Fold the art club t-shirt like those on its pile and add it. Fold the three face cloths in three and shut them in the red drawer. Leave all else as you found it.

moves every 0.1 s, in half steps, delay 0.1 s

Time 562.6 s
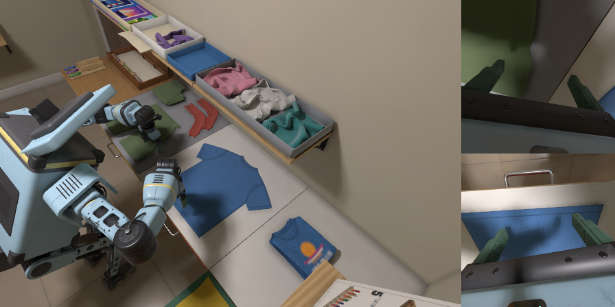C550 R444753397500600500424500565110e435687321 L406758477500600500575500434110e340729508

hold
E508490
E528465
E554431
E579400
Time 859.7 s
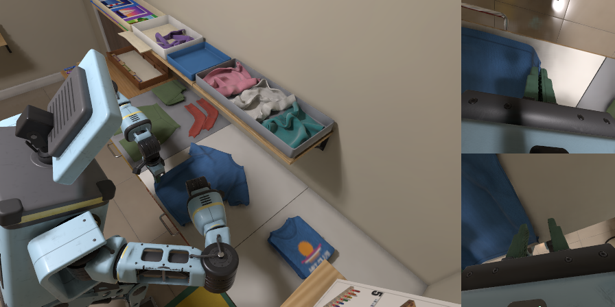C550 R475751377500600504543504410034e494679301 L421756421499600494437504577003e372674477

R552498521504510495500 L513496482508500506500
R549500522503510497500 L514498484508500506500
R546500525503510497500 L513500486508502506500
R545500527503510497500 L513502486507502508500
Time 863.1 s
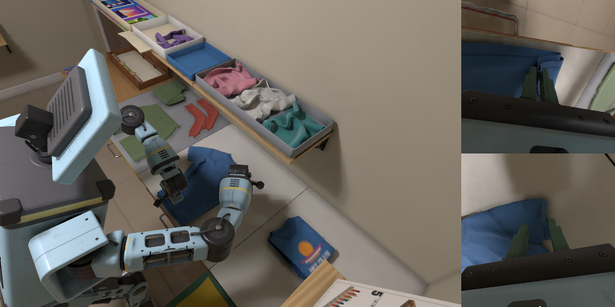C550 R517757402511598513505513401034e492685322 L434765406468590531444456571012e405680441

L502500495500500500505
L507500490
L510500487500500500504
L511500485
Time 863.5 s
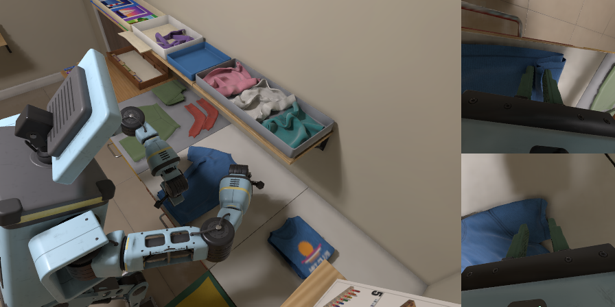C550 R517757402511598513505513401034e492685322 L435765405469590531444456571021e406680440

L510500487
L509500489
L509496491499500497505
L508484493497500497500
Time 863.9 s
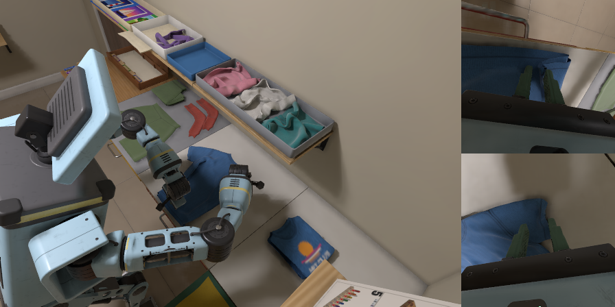C550 R517757402511598513505513401034e492685322 L437764402469590531444457571026e407681436

L509472495496500494500
L509466500496500494500
L508464501494500493500e494468517
L509468509495496491500
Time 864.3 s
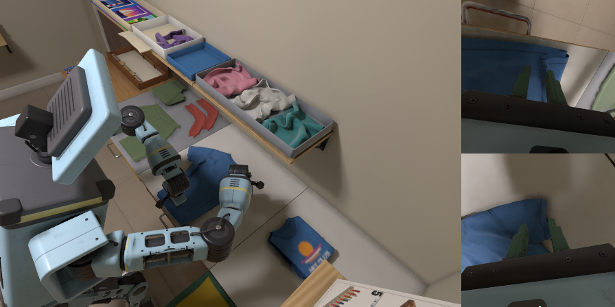C550 R517757402511598513505513401034e492685322 L439759401472592528443461572026e407678438

L510474518497492488504
L508478530497488488500
L506480545497488488507
L508482556497488488500
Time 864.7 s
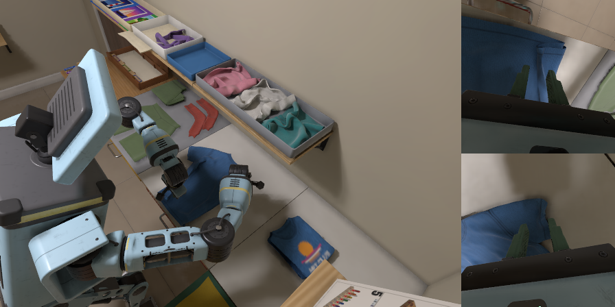C550 R517757402511598513505513401034e492685322 L441753406479595524435468569034e404672444

L509482563498488486500
L509484568498488486500
L507488571497488488500
L509488572499488488500e461482544
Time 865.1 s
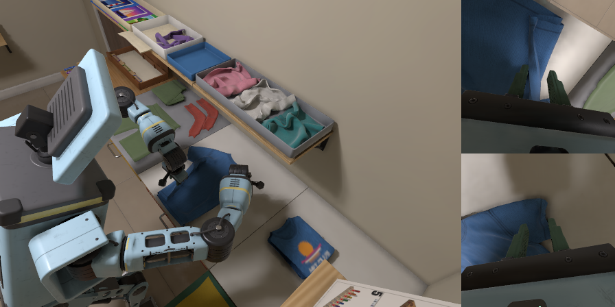C550 R517757402511598513505513401034e492685322 L443749422488597520425478563034e394669458

L512490571499488487500
L511494568497488488500
L510500566497488488500
L511502564497486488500
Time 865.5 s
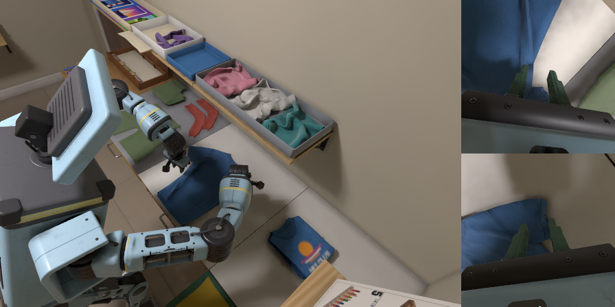C550 R517757402511598513505513401034e492685322 L445748435494598518419485556034e388667464

L510502561494484489500
L510502561494484489500
L511504562496484489500e470502522
L512508565496484489500e474504519
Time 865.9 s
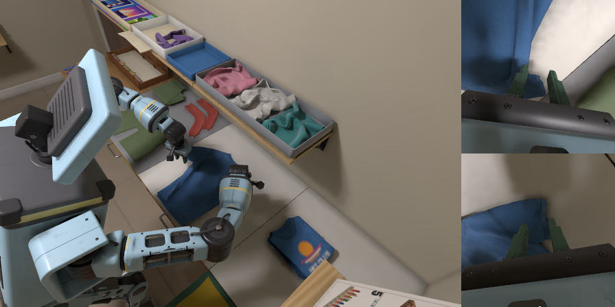C550 R517757402511598513505513401034e492685322 L447748449501599514412495547034e380668471

L513510563495484487500
L513512563496486489500
L515512559496486489500
L511516553496486489500
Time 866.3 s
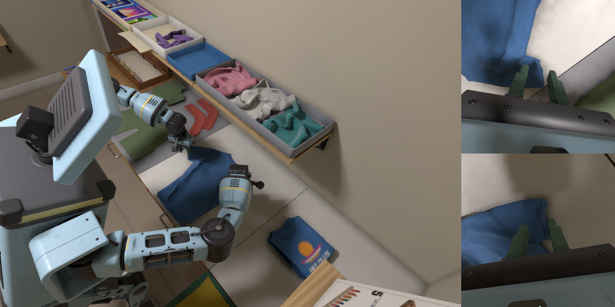C550 R517757402511598513505513401034e492685322 L450750463508599511407503537034e375671475

R500500500 L508516550498488490500
L509514544497490492500
L511512538496492494500
L509508533498492495500
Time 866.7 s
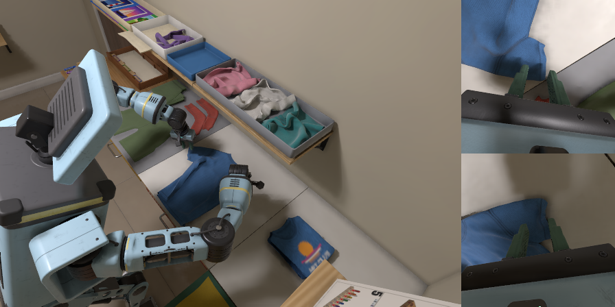C550 R517757402511598513505513401034e492685322 L452754474514599509404511527034e372675477

L506506525500494496500
L502504514
hold
L500500500
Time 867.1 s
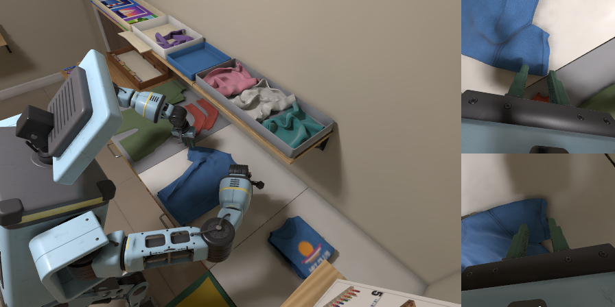C550 R517757402511598513505513401034e492685322 L453755478515598509404513525034e371677477

hold
R500502500 L500502500500498500500
R496514498500498500500 L496516498498492499500e505502498
R491526496499498502500 L495532496496488500500
R489534495498498504500 L495538496494484499500
R491536496498496504500 L495540498495482502500
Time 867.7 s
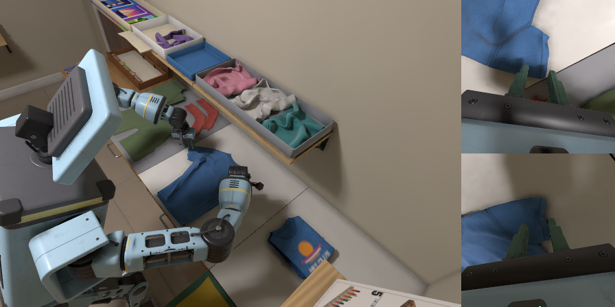C550 R517760401511599513506513401034e492686322 L453758477515599508403513520034e372677476

R491532496499496502500 L495538498495484502500
R491530496497498501500 L494538495496484500500
R495518498 L496524498
L498508499
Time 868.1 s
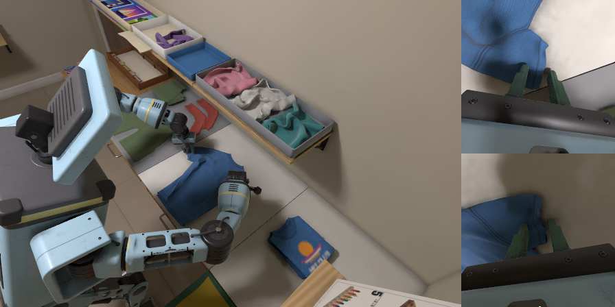C550 R514767400509599512508511401034e491690323 L451767476513599506401513506034e373683475

L500500500500500500500
hold
L500500500
R500504500 L500502500
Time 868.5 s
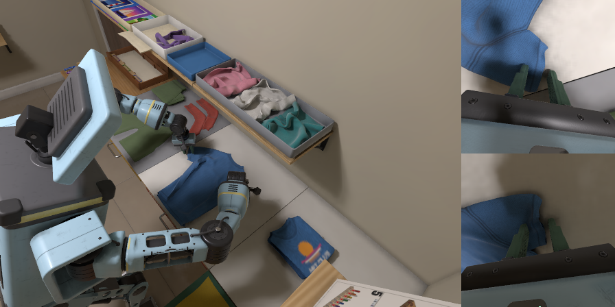C550 R514768400509599512508511401034e491690323 L451768477513599506401513505034e373683475

R500506500 L500504500
R500506500 L502506501
R500506500 L502506501
R500508500 L502508501
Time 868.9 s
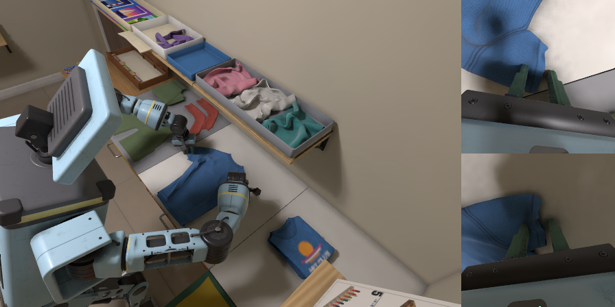C550 R514769400509599512508511401034e491691323 L451769477513599506401513505034e373684475

R501506503 L500508500
hold
hold
R502506501502498501494 L500508500500500500495
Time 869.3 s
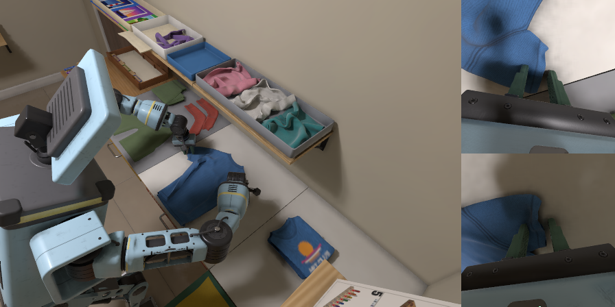C550 R514769400509599511508511401034e491691323 L451769477513599506401513505034e373684475

R501506503 L503508499
R499506506502500501494 L507506499499500497492
R500506509 L509506500
R500504509500500500494 L508504501500500500493
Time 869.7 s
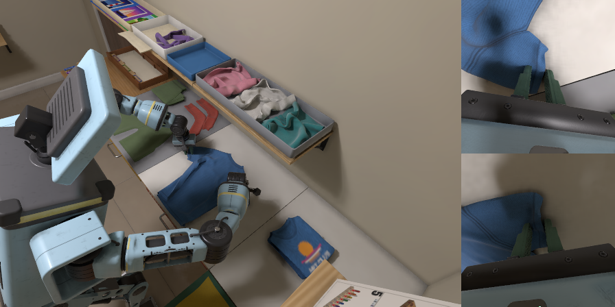C550 R514769400508599512508511401023e491691323 L451769477513599506401513506023e373685475

R500504511 L511504500501500498494
R501504507503500499493 L508504501501500498494
R500504509 L506504501
R501504507502500501497 L506504501500500500497
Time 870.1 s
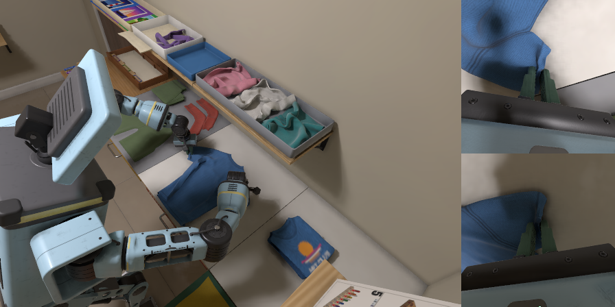C550 R514769402509599512508511401011e490691324 L453769477513599506401513506011e374685474

R500504509 L506506501
R501504507 L506504501500500500495
R501504507500500500495 L506506501
L506506501
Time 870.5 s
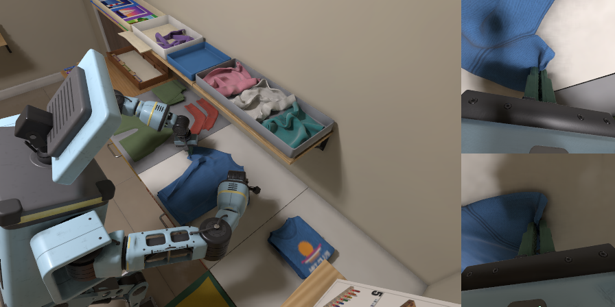C550 R514769403508599512509511401003e490692325 L454769476513599506401513506002e375685473

R501506503
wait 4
L500508500
hold
hold
L499502502
L501496503500502500500
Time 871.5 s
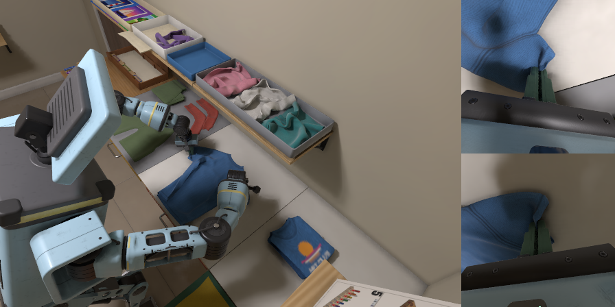C550 R514769404508599512509512401003e490692326 L455769477513599506401513506002e376686473

R502506501502500501500 L503488503503504499500
R503506499504500502500 L505480504503506499500
L505476502503508499500
R501506498503500503500 L505474502503508499500
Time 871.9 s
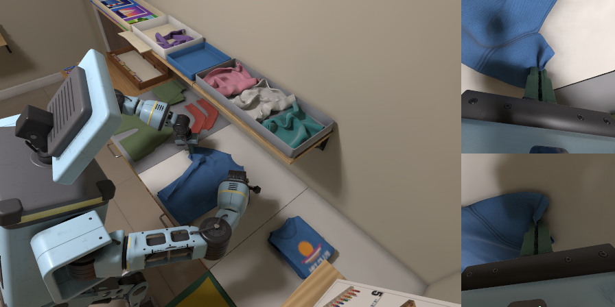C550 R514769404507599514509513401003e490692325 L455767477514599507401513509002e376684473

R502504496 L504470500505512498500
R502504496503500503500 L504470495505516498500
L508470493507518499500
R502504496502502501500 L512468488507518499500
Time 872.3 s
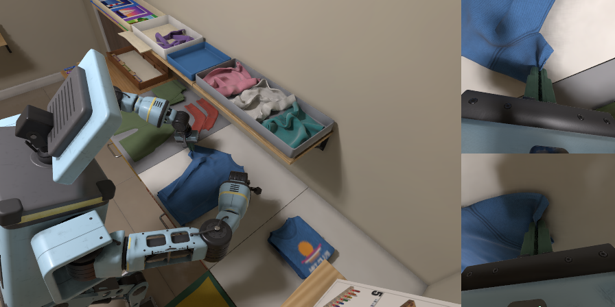C550 R514769404505599516508516402003e490692324 L456761477516598509403514518002e374681475

R502502496502502501500 L516470483507518499500
R502502496501500503500 L518472480509520500500
R502502496503500503500 L520474476509522500500e515476491
L520476474509522500500
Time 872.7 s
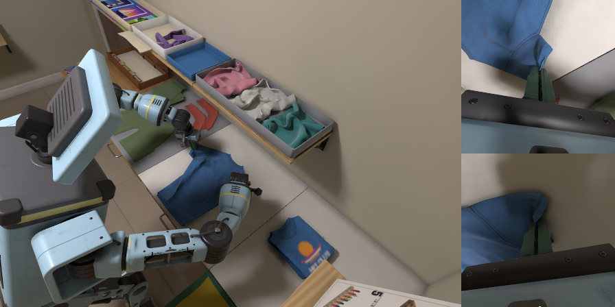C550 R514769403504598517508517402003e490693323 L459754474518598512406514532002e376677474

R501502498502500501500 L523476473508524501500
R502502501502500501500 L525478469509528504500
R502502501503500503500 L526482466512528503500
L530484463512530503500
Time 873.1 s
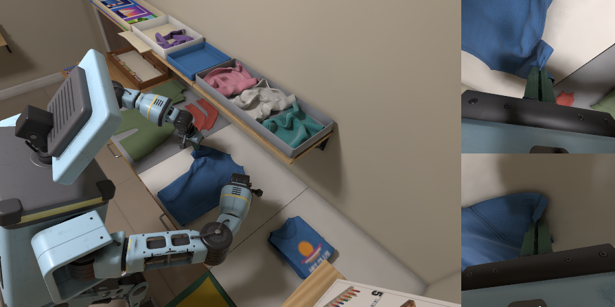C550 R514769403503598519507519402003e490693322 L464749467520597515414510550002e380673471

R501500498502500501500 L531488461511530505500
R503500499504500502500 L532490462511528505500
L531496461509528504500
R501500498502500501500 L529502465508528506500e532498468
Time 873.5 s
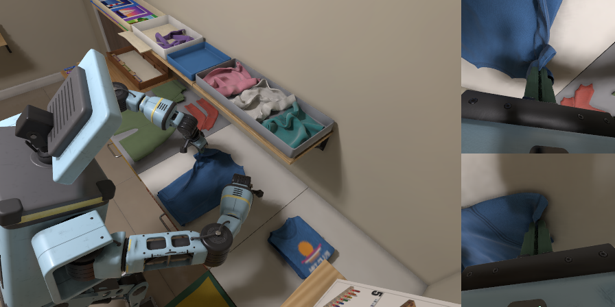C550 R515769403501598521507521403003e490693321 L471746459520596519427502568002e387672466

R498500499503500503500 L529510465506526507500e533502465
R500498500 L531514466506526507500
R501500498504500502500 L527520464507526508500
L526520466507524508500
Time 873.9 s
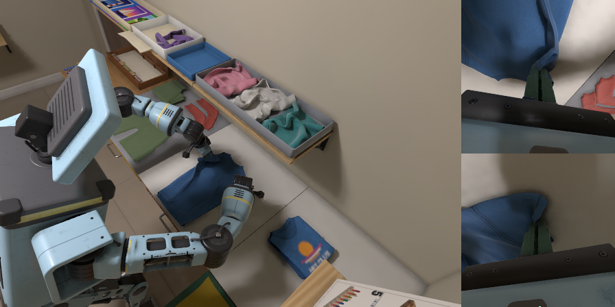C550 R515769403499597523507523403003e490694321 L477747451520596520442495581002e394673458

R500500500501500503500 L525520469506524507500
R500498500503500503500 L521522472506524507500
L520526476506522507500
R501500498504500502500 L519528478506518507500
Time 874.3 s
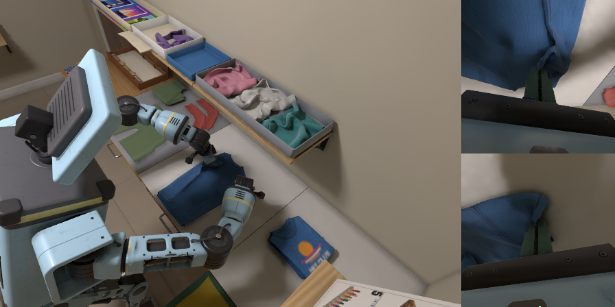C550 R515769403498597525506525403003e491694320 L482752444518596521458488590002e400677450

L515532481504516506500
R501500498503500503500 L512532483504516506500
R500498500 L509530489504514506500
R500498500502500501500 L509526491503512503500
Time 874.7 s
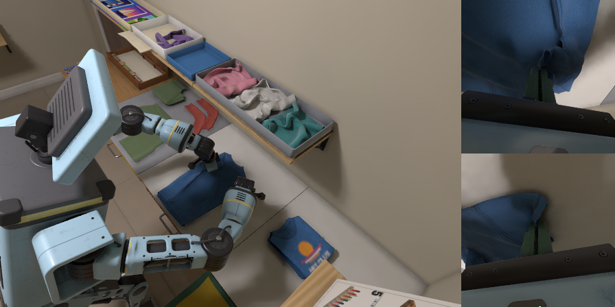C550 R515769403496596527506527404003e491694318 L486758440516596522471483594002e405683442

R500500500 L507520494503508503500
R501500498502500501500 L506518496501506503500
L503510497502504501500
hold
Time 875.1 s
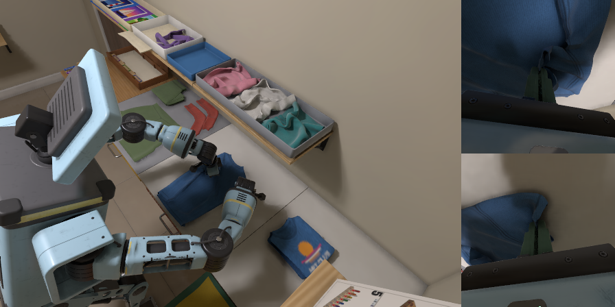C550 R515768402496596528506528404003e491694318 L487763439514596523478481596002e407687436

L500500500
hold
hold
hold
R500502500503500503500 L510492493498506499500
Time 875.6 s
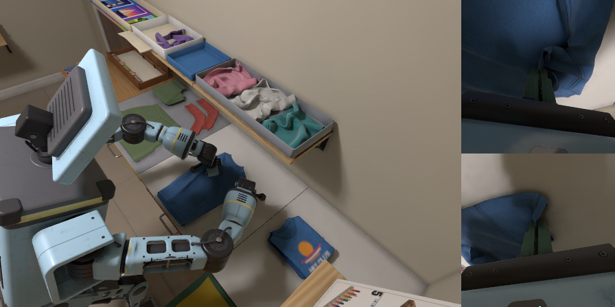C550 R515768402496596528506528404003e491695318 L488764439515596523479480596002e407687436

R500502500506500505500 L518486484495510498500
R502500501506500505500 L522488479495512498500
R502500501506500505500 L522496479496514498500
R501500503508500506500 L522504479496514498500
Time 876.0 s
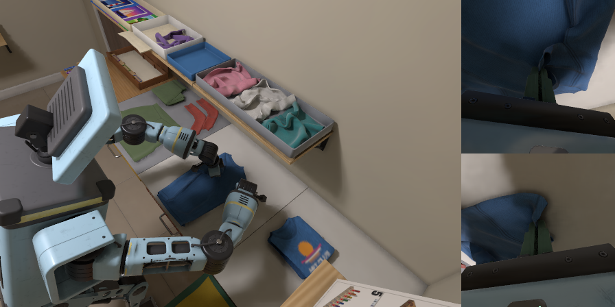C550 R515769402493595531505531405003e491695317 L491762436517597520484483597002e408687434

R502500501508500506500 L519508482496512498500
L512506488499508497500
hold
hold
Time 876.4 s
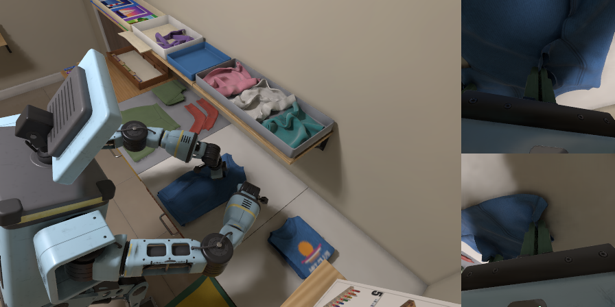C550 R515769403489593536504536407003e490697315 L495763432520597516493485599002e409689428

hold
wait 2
L499502502
L498502504
L498504505
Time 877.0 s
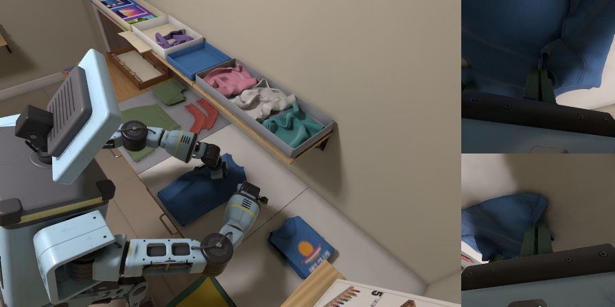C550 R515769403489593536504536407003e490697315 L495763432520597516493485599002e409689428

hold
L499502502
L499502502499500502515
L501500503499500502508
